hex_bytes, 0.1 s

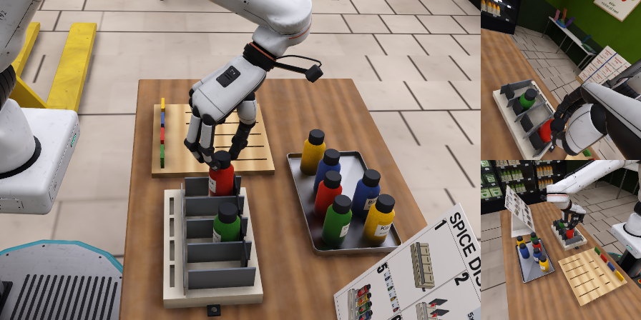R 4 637 755, 0 100 -2, -86 -2 -52, 25, tips 21 42 176, 34 88 178, 9 88 178, -15 61 79, -31 60 72. Base. Camera 1644, 4 65 76, 100 -6 0

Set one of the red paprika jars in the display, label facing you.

8017FD839800800800ECC800800800800800800800800800800800800800800800800800800
